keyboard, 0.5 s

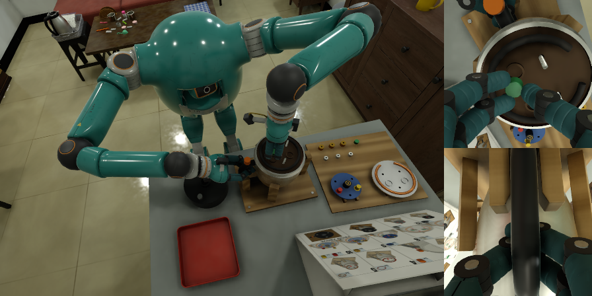R 16 654 324, 83 54 15, -18 0 98, 0, tips 0 14 137, 12 -3 141, -12 -6 141. L 86 545 331, 0 100 0, 30 0 95, 6, tips 0 11 145, 12 -15 146, -12 -10 146. Base. Camera 784, -9 84 53, 99 11 0

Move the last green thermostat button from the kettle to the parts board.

L> d36 r10 w11 q9 x6
